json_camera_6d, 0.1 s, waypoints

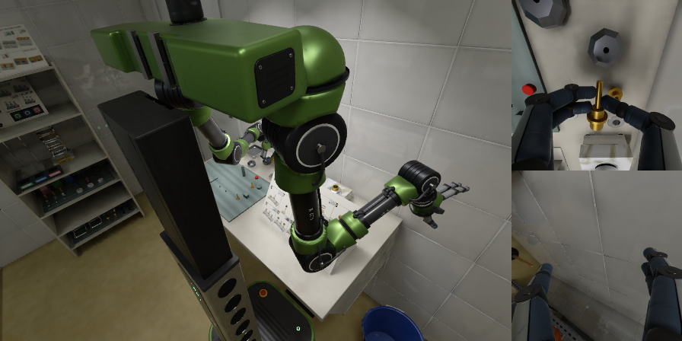R 611 116 782, 88 16 45, 33 -88 -34, 126, tips 0 -75 146, 12 74 147, -12 74 147. L 91 -67 1492, 15 80 58, 82 -43 38, 6, tips 0 13 129, 12 -8 130, -12 -13 130. Base. Camera 939, -12 -78 -61
{"right": {"position": [0.611, 0.116, 0.782], "rotation": [-0.344, -0.444, 0.827, 0.328, -0.883, -0.337], "gripper": 0.126, "thumb": [0.000, -0.075, 0.146], "index": [0.012, 0.074, 0.147], "middle": [-0.012, 0.074, 0.147]}, "left": {"position": [0.091, -0.067, 1.492], "rotation": [-0.553, -0.416, 0.722, 0.820, -0.428, 0.381], "gripper": 0.006, "thumb": [0.000, 0.013, 0.129], "index": [0.012, -0.008, 0.130], "middle": [-0.012, -0.013, 0.130]}, "base": [0.000, 0.000, 0.000]}

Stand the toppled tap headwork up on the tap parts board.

{"right": {"position": [0.611, 0.116, 0.782], "rotation": [-0.344, -0.444, 0.827, 0.329, -0.882, -0.337], "gripper": 0.126, "thumb": [0.000, -0.075, 0.146], "index": [0.012, 0.074, 0.147], "middle": [-0.012, 0.074, 0.147]}, "left": {"position": [0.092, -0.067, 1.491], "rotation": [-0.543, -0.417, 0.728, 0.827, -0.418, 0.377], "gripper": 0.000, "thumb": [0.000, 0.010, 0.127], "index": [0.012, -0.007, 0.129], "middle": [-0.012, -0.010, 0.129]}, "base": [0.000, 0.002, 0.000]}
